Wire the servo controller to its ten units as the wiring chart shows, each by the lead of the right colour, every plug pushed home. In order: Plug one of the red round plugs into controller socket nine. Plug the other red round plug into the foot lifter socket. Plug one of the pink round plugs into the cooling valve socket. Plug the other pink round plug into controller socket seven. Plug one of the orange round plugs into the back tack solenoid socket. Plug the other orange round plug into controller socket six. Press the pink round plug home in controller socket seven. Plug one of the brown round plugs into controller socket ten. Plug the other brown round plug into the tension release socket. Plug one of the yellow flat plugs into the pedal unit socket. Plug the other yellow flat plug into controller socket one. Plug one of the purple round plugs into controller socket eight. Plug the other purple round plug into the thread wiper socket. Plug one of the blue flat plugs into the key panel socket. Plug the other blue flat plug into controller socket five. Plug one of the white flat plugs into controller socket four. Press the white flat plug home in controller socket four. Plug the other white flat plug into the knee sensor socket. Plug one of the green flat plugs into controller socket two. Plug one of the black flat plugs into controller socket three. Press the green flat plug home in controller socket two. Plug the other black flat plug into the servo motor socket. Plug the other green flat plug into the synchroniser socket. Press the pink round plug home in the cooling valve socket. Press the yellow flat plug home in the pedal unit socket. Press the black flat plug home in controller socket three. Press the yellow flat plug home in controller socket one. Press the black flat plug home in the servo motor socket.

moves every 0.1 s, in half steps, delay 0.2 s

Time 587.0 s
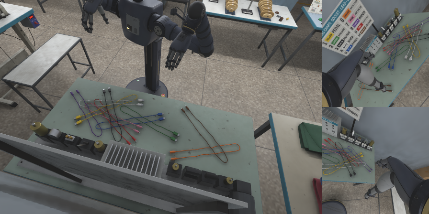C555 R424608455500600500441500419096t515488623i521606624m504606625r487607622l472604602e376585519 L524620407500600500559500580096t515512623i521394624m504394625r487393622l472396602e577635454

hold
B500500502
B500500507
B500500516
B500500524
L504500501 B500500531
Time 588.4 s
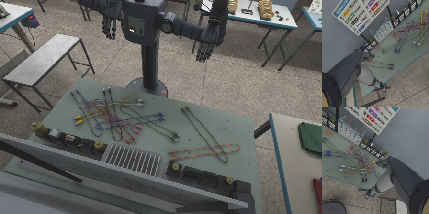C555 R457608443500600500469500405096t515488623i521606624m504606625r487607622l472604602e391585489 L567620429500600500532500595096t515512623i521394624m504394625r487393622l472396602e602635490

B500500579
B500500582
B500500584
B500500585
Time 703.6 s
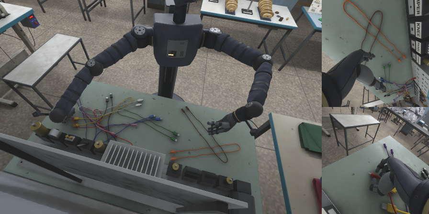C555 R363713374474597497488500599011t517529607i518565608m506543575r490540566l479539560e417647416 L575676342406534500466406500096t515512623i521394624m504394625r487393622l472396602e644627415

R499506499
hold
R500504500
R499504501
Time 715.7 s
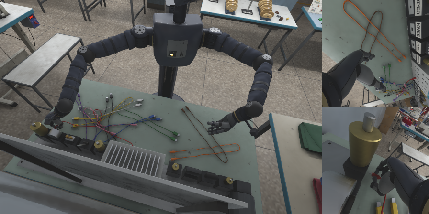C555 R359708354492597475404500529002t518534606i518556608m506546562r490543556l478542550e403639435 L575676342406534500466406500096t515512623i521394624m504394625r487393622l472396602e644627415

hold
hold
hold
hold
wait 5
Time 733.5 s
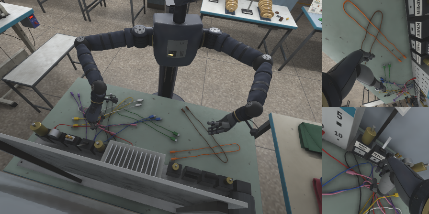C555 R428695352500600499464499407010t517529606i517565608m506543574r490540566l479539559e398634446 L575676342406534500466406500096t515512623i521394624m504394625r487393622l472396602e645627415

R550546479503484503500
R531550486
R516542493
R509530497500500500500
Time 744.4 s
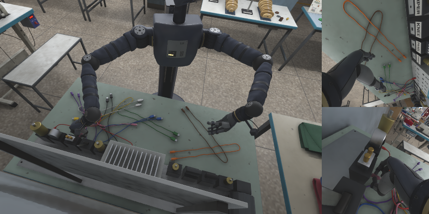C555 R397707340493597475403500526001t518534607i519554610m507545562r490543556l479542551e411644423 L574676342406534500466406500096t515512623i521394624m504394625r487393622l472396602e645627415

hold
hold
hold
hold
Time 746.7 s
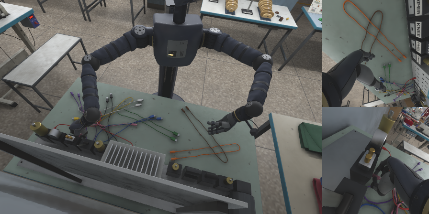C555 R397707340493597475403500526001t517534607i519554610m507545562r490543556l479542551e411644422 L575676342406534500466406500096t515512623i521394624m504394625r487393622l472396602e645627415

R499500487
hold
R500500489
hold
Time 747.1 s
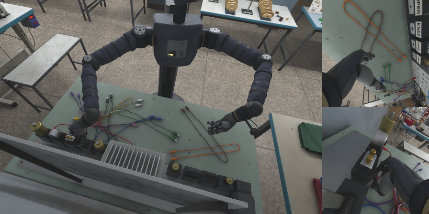C555 R397706339493597475403500526000t516534607i519554610m507545562r490543556l479542551e412645422 L575676342406534500466406500096t515512623i521394624m504394625r487393622l472396602e644627415

R500500489
R500500489
R500500489
R500500489
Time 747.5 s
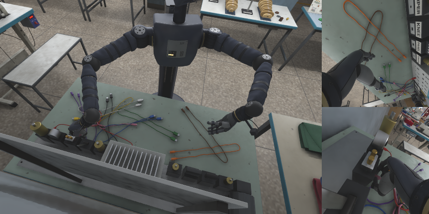C555 R397706338493597475403500525000t516534607i519554610m507545562r490543556l479542551e412645421 L575676342406534500466406500096t515512623i521394624m504394625r487393622l472396602e645627415

hold
R500500486
hold
hold
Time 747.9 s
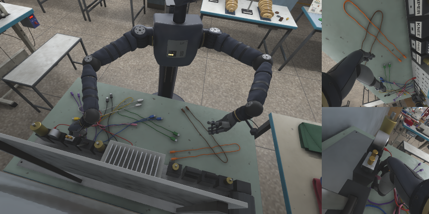C555 R396706338493597476403500526000t515534607i519554610m507545562r490543556l479542551e412645421 L575676342406534500466406500096t515512623i521394624m504394625r487393622l472396602e645627415

hold
hold
R500500486
hold
Rt506519488
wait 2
R500500489
R501500496
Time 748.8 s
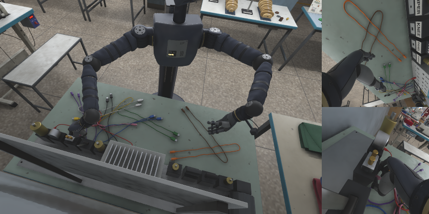C555 R396706338493597476403500526000t516534607i518554610m507545562r490543556l479542551e413645421 L575676342406534500466406500096t515512623i521394624m504394625r487393622l472396602e645627415

R503500500
R503500503
R506500506
R504500507
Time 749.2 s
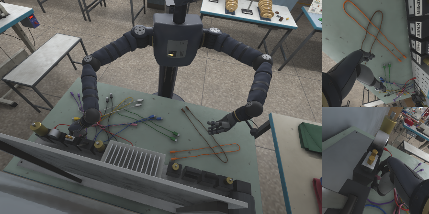C555 R397706338493597475403500525001t517534607i519554610m507545562r490543556l479542551e412644422 L575676342406534500466406500096t515512623i521394624m504394625r487393622l472396602e645627415

R504500507
hold
R504498504
R501498504
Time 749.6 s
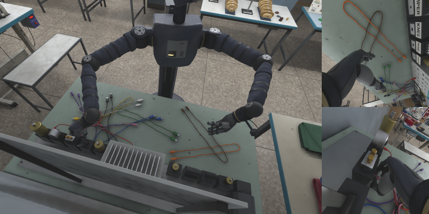C555 R397707339493597475403500525001t519534607i519554610m507545562r490543556l479542551e411644423 L575676341406534500466406500096t515512623i521394624m504394625r487393622l472396602e645627415

hold
R503498503
hold
hold
R501498501
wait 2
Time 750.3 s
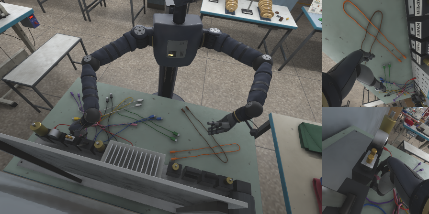C555 R397707339493597475403500525001t519534607i519554610m507545562r490543556l479542551e411644422 L574676341406534500466406500096t515512623i521394624m504394625r487393622l472396602e645627415

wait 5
Rt501517490i504481486
Rt500507497i502491495
Rt500499500i500501500
R503500503t500498500i499502500
Rt500497500i499503500
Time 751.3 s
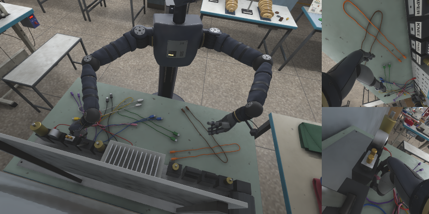C555 R397706339493597475403500525001t519534607i519554610m507545562r490543556l479542551e411644422 L574676342406534500466406500096t515512623i521394624m504394625r487393622l472396602e645627415

Rt500496500i499503499
Rt499493500i499511498m500499504r500498503l500500502
Rt499497500i499509498m500498507r500497504l500499503
Rt499501500i500505499m500499508r500498506l501498506
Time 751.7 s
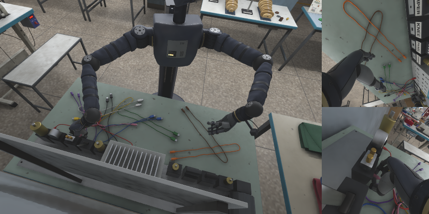C555 R397707339493597475403500525008t519529607i518559610m507545562r490543556l478542551e411644422 L575676342406534500466406500096t515512623i521394624m504394625r487393622l472396602e645627415

Rt499502499i500500499m500500506
Rm500500505l500500503
Ri500499500r500500502l500500502
R500498500r500500502
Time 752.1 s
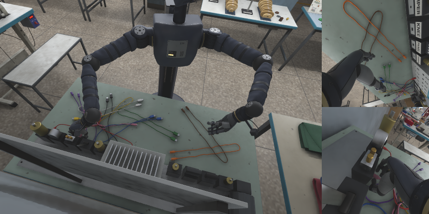C555 R397707339493597475403500525012t518528606i517566608m507544572r490540562l479540557e411644422 L575676342406534500466406500096t515512623i521394624m504394625r487393622l472396602e645627415

R499496501r500500502
R499492501r500500502l500499501
R500486503
R501482501
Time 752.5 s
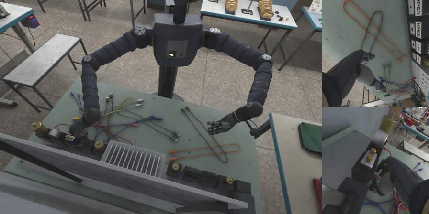C555 R397706339493597475403500525011t518528606i517565608m507543574r490540565l479540559e411644423 L575676342406534500466406500096t515512623i521394624m504394625r487393622l472396602e645627415

R503478503
R501474504
R503470511
R504470518
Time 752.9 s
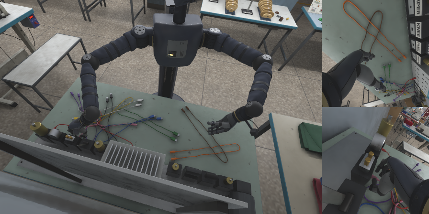C555 R398702340493597475403500525011t518528606i517565608m507543574r490540566l479539559e410643424 L575676342406534500466406500096t515512623i521394624m504394625r487393622l472396602e645627415

R505474528
R508480534
R506488525
hold
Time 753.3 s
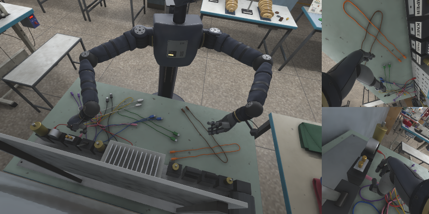C555 R398696344493597475403500525011t518528606i517565608m507543574r490540566l479539559e407640428 L575676342406534500466406500096t515512623i521394624m504394625r487393622l472396602e645627415

R501500501
hold
hold
R504500501500496500500
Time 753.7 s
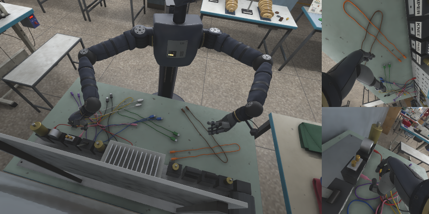C555 R399695347493597475403500525011t518528606i517565608m507543574r490540566l479539559e406640429 L575676342406534500466406500096t515512623i521394624m504394625r487393622l472396602e645627415

R511502503500492500500
R520502506500486500500
R527502507500480500500
R534502509500474500500
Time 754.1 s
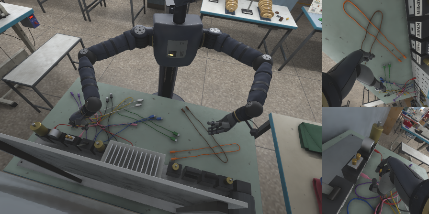C555 R401696347494597475402500521011t518528606i517565608m507543574r490540566l479539559e405640431 L575676342406534500466406500096t515512623i521394624m504394625r487393622l472396602e645627415

R538500510500470500500
R542500512500468500500
R544502510501468499500
R544504510501468499500
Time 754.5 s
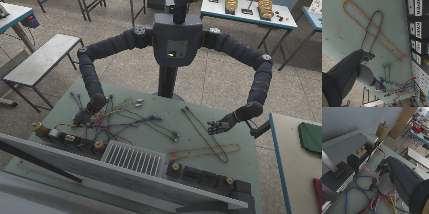C555 R408696349499597474400500502011t518528606i517565608m507543574r490540566l479539559e403639435 L575676342406534500466406500096t515512623i521394624m504394625r487393622l472396602e645627415

R541504510500468500500
R541504510500468500500
R544504510499468499500
R544502510499468499500
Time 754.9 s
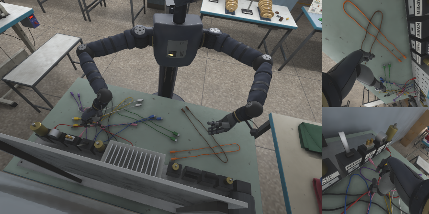C555 R418697351505597475402500478011t518528606i517565608m507543574r490540566l479539559e401639439 L575676342406534500466406500096t515512623i521394624m504394625r487393622l472396602e645627415

R544502510500466500500
R542502512501466499500
R541502510501468499500
R542502509500468500500
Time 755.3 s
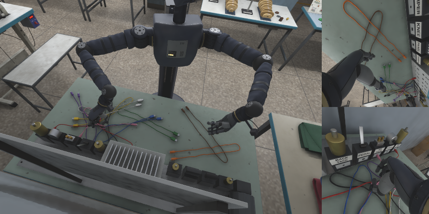C555 R427697353511597477411500455011t518528606i517565608m507543574r490540566l479539559e400638443 L575676342406534500466406500096t515512623i521394624m504394625r487393622l472396602e645627415

R542502509500468500500
R544504510499468499500
R542504512499468499500
R542504512500468500500
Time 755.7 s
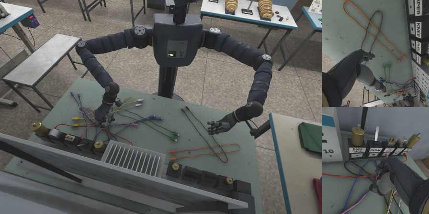C555 R437698355516597481424500435011t518528606i517565608m507543574r490540566l479539559e399638445 L575676342406534500466406500096t515512623i521394624m504394625r487393622l472396602e645627415

R542504509500468500500
R542504509500468500500
R542502509501468499500
R542502509501466499500
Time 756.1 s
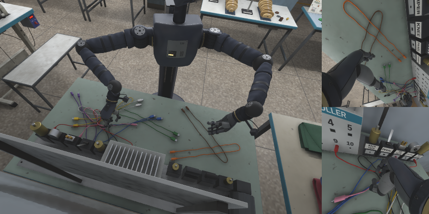C555 R446699358520597485442500419011t518528606i517565608m507543574r490540566l479539559e398638446 L575676342406534500466406500096t515512623i521394624m504394625r487393622l472396602e645627415

R542502509499466499500
R542504509499468499500
R544506510500468500500
R549514513500468500500
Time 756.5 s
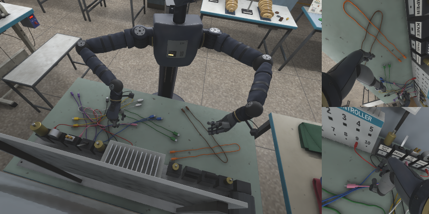C555 R455699360524597491463500407011t518528606i517565608m507543574r490540566l479539559e398638446 L575676342406534500466406500096t515512623i521394624m504394625r487393622l472396602e645627415

R552524513500468500500e506504483
R547536510501474499500
R537542506501482499500
R527540504500488500500
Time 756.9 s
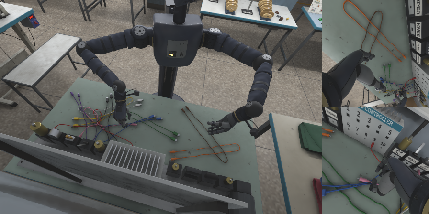C555 R466703363525597497486500401011t518528606i517565608m507543574r490540566l479539559e400639443 L575676342406534500466406500096t515512623i521394624m504394625r487393622l472396602e645627415

R516528502499494499500
R508516500
R503506500500498500500
hold
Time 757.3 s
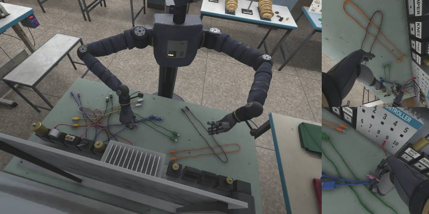C555 R471711363526597499493501400011t518528606i517565608m507543574r490540566l479539559e401642440 L575676342406534500466406500096t515512623i521394624m504394625r487393622l472396602e645627415

hold
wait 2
R500502503
R500506503
R499506501
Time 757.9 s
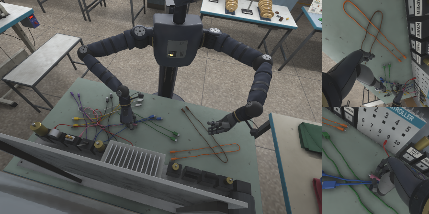C555 R471711363526597499494500400011t518528606i517565608m507543574r490540566l479539559e401642440 L575676342406534500466406500096t515512623i521394624m504394625r487393622l472396602e645627415

R500506500
R499506501
R499506501
R500506500499500499500
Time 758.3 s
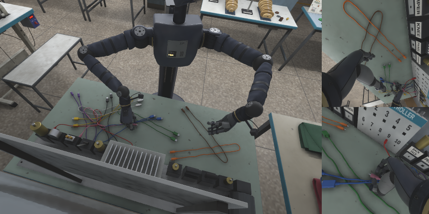C555 R471713364526597499494501400011t518528606i517565608m507543574r490540566l479539559e401643440 L575676342406534500466406500096t515512623i521394624m504394625r487393622l472396602e645627415

R500506500
R500506500
R500506500
R501506499
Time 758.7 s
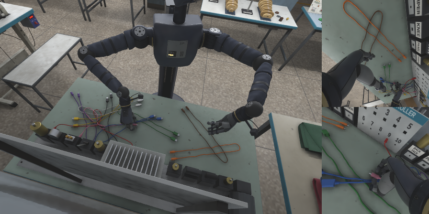C555 R471714364526596498494500400011t518528606i517565608m507543574r490540566l479539559e401643440 L575676342406534500466406500096t515512623i521394624m504394625r487393622l472396602e645627415

R500506500
R501506501t500501501
R500500500
hold
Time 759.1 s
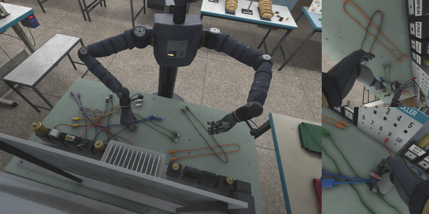C555 R471715364526596498494500400011t518529606i517565608m507543574r490540566l479539559e401643440 L575676342406534500466406500096t515512623i521394624m504394625r487393622l472396602e645627415

hold
hold
hold
hold
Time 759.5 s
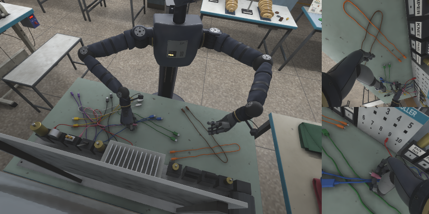C555 R471714364526596498494500400010t518529606i517565608m507543574r490540566l479539559e401643440 L575676342406534500466406500096t515512623i521394624m504394625r487393622l472396602e645627415

Rt500504500i501495500
hold
Rt500504500i501495500
Ri500495500
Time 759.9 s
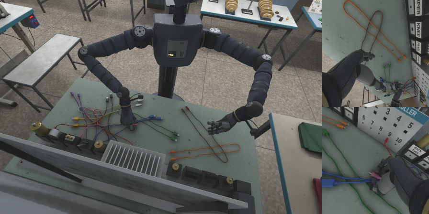C555 R471714364526596498494500400006t518531606i518562608m507543574r490540566l479539559e401643440 L575676342406534500466406500096t515512623i521394624m504394625r487393622l472396602e645627415

Rt500502500i500495500
Rt500503500i501495500
Rt500500499i500499499
R500502500t500508496i501492495m500500499r500500499l500501499
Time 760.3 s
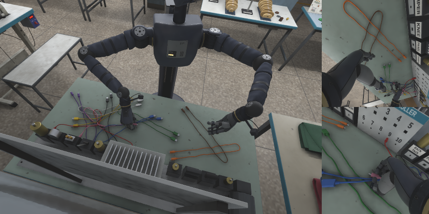C555 R471714364526596498494500400002t518533607i519557609m507543574r490540566l479539559e401643440 L575676342406534500466406500096t515512623i521394624m504394625r487393622l472396602e645627415

Rt502515492i503485491m500500497r500500497l501500497
R500500500t502519489i504482488l501500497
Rm500500497r500500497l501500497
Rt502517491i504484490m500500497r500500497l500500498
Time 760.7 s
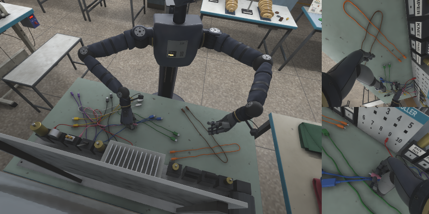C555 R471715364526597498494500400000t518534606i519556608m507543571r490540563l479539557e401643440 L575676342406534500466406500096t515512623i521394624m504394625r487393622l472396602e645627415

R500502500t501512494i503487493m500500497l500500498
Rt500509496i502490495m500500497r500500497l500500498
Rm500500497l500501498
Rt501511494i503488493m500500497r500501497l500501498
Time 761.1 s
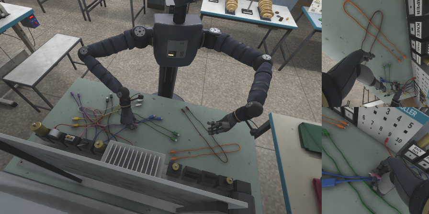C555 R471715364526596498494500400000t518535606i518556608m507543568r490540560l479539554e401643440 L575676342406534500466406500096t515512623i521394624m504394625r487393622l472396602e645627415

Rt501513493i503486492m500500497l500501498
Rt501515492i503485491m500501498
Rt502517491i504483489m500501498r500501499l500501499
Rt502519489i504482487m500501499
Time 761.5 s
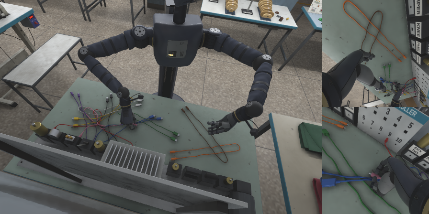C555 R471715364526596498494500400000t518535606i518556609m507544564r490541557l479540552e401643440 L575676342406534500466406500096t515512623i521394624m504394625r487393622l472396602e645627415

Rt502520488i504481486r499501499l500501499
Rr499501499
hold
hold
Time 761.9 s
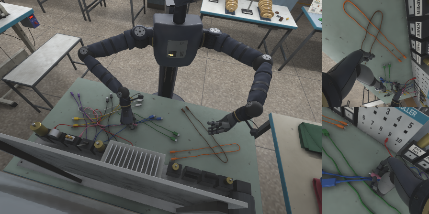C555 R471715364526596498494500400001t518535606i519556608m507545563r490542556l478542551e401643440 L575676342406534500466406500096t515512623i521394624m504394625r487393622l472396602e645627415

hold
R500494500
R501486499
R504474496t502518490i504482488r500501499
R510468493499502501500t501513493i503486492m500501499
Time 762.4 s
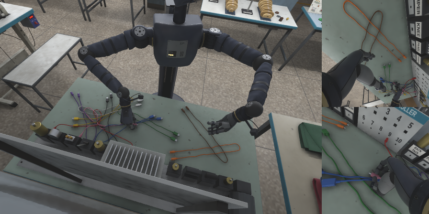C555 R471714364526597499494500400000t518535606i519556609m507545563r490542556l478542551e401643440 L575676342406534500466406500096t515512623i521394624m504394625r487393622l472396602e645627415

R521470485499506501500t500509495i502490494
R533476473500510500500
R540484466500514500500
R541488465500514500500
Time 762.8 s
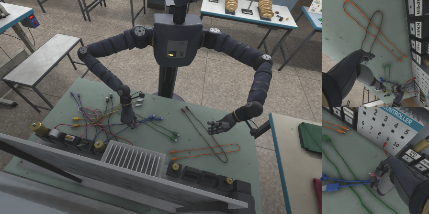C555 R474708361526597497491499400001t518534607i518556609m507546562r490543555l478542550e403643436 L575676342406534500466406500096t515512623i521394624m504394625r487393622l472396602e645627415

R541488468500514500500
R541488468500514500500
R544490468500514500500t501511495i502489494m500499501
R544492465500514500500
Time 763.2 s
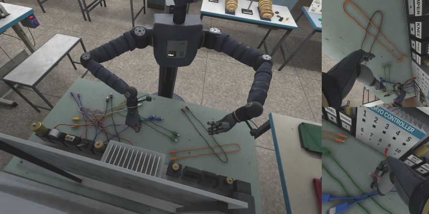C555 R482705354525597495481500402001t518534606i519556609m507546562r490543555l478542550e410646425 L575676342406534500466406500096t515512623i521394624m504394625r487393622l472396602e645627415

R544492465499514501500t501512494i502488493
R543494466499512501500t502513493
R543494466500512500500t502515492i502486491
R544494468500512500500t502516491i499485490
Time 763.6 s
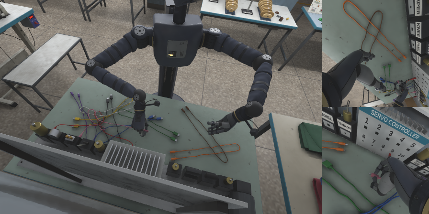C555 R492704346525597492471500404001t518534607i521555609m507545563r490543555l478542550e419649415 L575676342406534500466406500096t515512623i521394624m504394625r487393622l472396602e645627415

R544496468500512500500t502514492i500487491
R544498468500512500500t502512493i502489493m500501499
R538498471500512500500t502511494i501490494
R533496476499510501500
